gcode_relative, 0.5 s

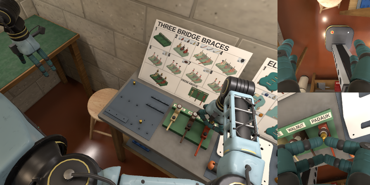R 497 -439 946, 0 0 -100, -34 -94 0, 1, tips 19 -9 109, 19 9 109, -19 6 108, -19 -6 108. L 318 250 1047, 0 0 -100, 0 -100 0, 112, tips 19 66 131, 19 -66 131, -19 -66 131, -19 66 131. Base. Camera 93 -344 1553, 51 29 -81, 52 -86 2

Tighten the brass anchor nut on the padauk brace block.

T1 G91 G1 X0.9 Y1.3 Z-0.1 A-0.1 B-0.2 C-4.8 S0.0
